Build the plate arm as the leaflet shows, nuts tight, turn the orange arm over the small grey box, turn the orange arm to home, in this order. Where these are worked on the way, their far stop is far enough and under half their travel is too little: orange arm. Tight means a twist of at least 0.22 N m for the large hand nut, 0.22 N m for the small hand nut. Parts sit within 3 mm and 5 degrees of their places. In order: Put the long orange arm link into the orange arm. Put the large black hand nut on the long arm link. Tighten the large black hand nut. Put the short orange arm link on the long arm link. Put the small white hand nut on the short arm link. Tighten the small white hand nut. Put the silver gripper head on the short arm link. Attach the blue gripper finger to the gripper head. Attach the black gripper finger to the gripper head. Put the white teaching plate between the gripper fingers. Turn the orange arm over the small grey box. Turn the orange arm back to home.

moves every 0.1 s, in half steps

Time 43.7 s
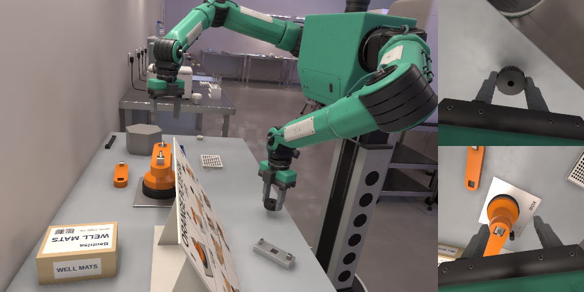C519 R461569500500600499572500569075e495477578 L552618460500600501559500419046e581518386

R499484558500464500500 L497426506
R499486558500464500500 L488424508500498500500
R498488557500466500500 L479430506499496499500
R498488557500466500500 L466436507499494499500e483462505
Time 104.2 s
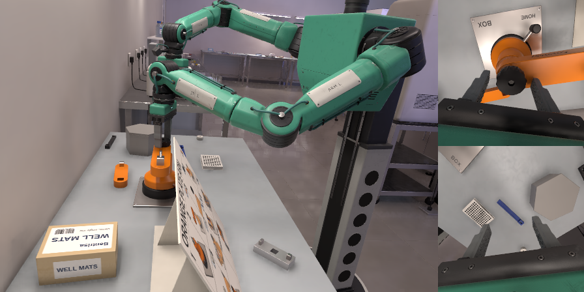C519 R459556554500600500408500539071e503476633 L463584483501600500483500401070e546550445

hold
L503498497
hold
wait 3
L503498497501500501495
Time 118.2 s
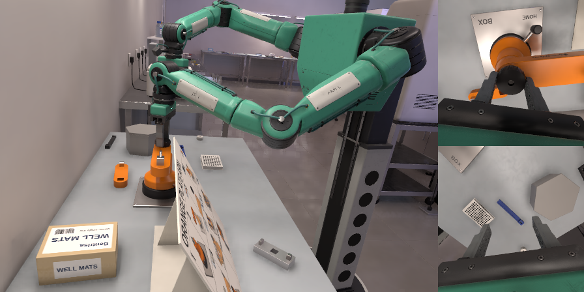C519 R459556554500600500408500539071e503476633 L463584482500600499485499401046e546553448

hold
hold
L504498499500508500500
L504498499500536500500
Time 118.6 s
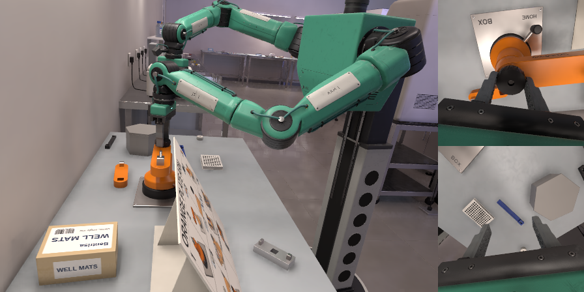C519 R459556554500600500408500539071e503476633 L463584482500600499483499401046e546553448

L501498499500566500500
L501498499500580500500
L501498499500582500500
L501498499500582500500
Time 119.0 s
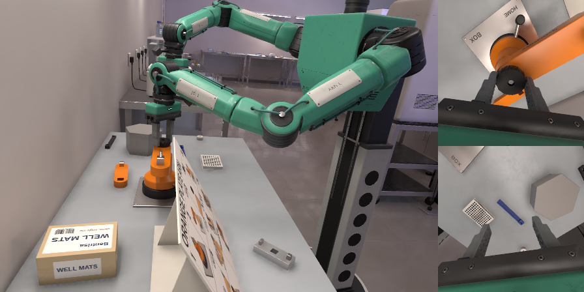C519 R459556554500600500408500539071e503476633 L463584482500600499436499423046e546550445

L501498499500582500500
L504498499500584500500
L504498499500584500500
L504498499500582500500
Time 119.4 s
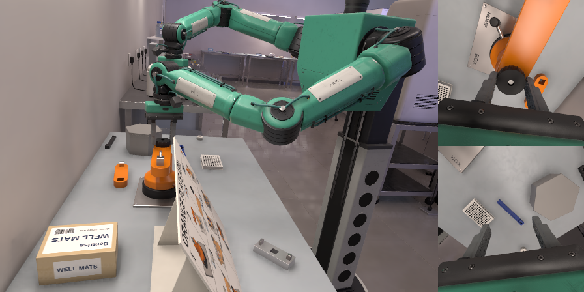C519 R459556554500600500408500539071e503476633 L463584482500600500404499473046e545546441

L503498500500582500500
L503498500500582500500
L503498500500582500500
L503498500500582500500
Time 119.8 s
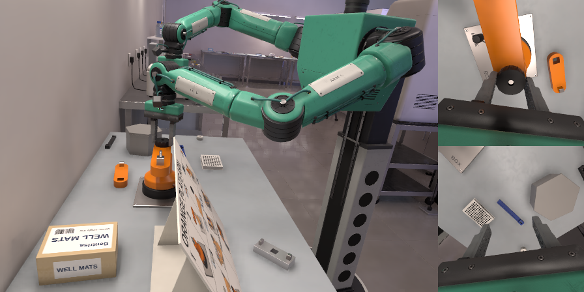C519 R459556554500600500408500539071e503476633 L463584482499600500405499531046e544543438

L503498500500582500500
L503498500500582500500
L503498500500584500500
L503498500500584500500
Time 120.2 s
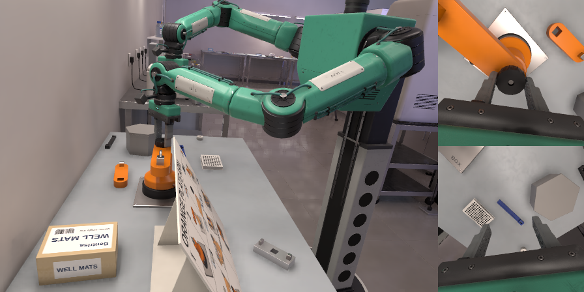C519 R459556554500600500408500539071e503476633 L463585482499600500439499579046e544540436

L503498500500582500500
L503498500500582500500
L503498500500582500500
L501498499500574500500
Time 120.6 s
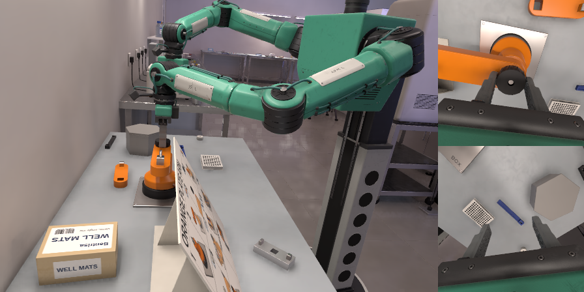C519 R459556553500600500408500539071e503476633 L463585482500600501495499600046e543537434

L501498499500546500500
hold
hold
L503498500500500500524e501510510
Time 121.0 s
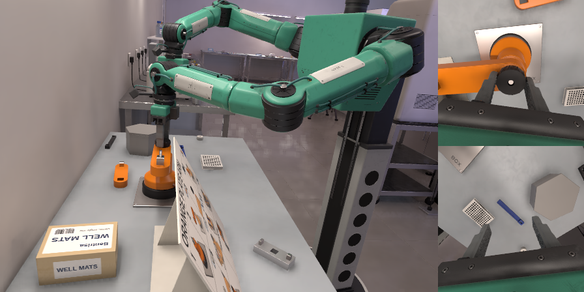C519 R459556554500600500408500539071e503476633 L463585482500600501515499599046e543536433

hold
hold
L503496497
hold
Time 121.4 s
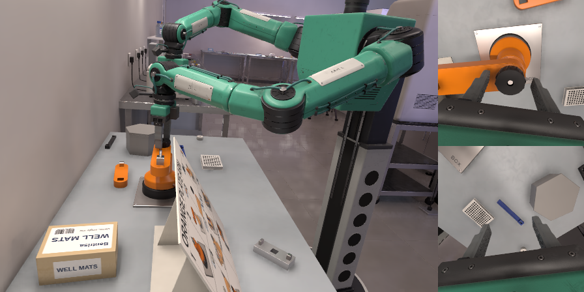C519 R459556554500600500408500539071e503476633 L463585483500600501515499599070e543537434

hold
hold
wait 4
L504498499500500500495
hold
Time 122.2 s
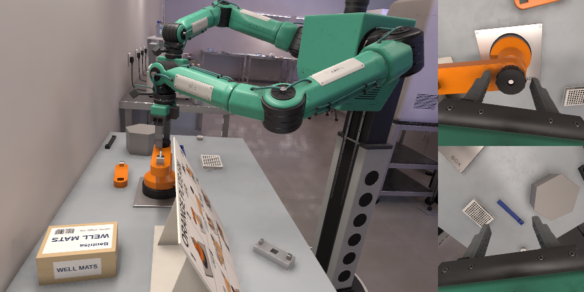C519 R459556554500600500408500539071e503476633 L463584482500600500515500599065e543537434

L501498499500500500495
L501498499500500500495
L503498500499500501495
L504498499500500503495
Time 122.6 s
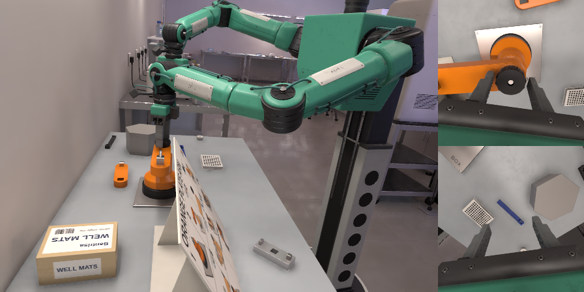C519 R459556554500600500408500539071e503476633 L463584483500600500515500599055e543537434

L504498499501500501495
L503498497500500500495
L501498499500500500495
L501498499500500500495
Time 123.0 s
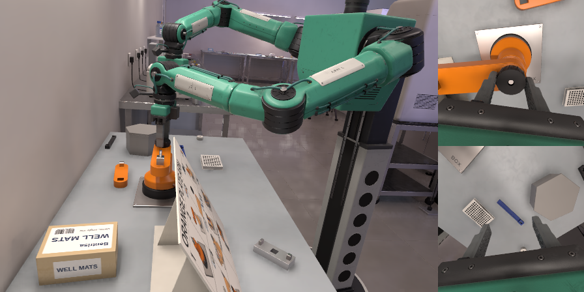C519 R459556554500600500408500539071e503476633 L463584482499600500515500599046e543537434

L503498500500500500495
hold
L503498500500500500495
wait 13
L503498500500500500524
hold
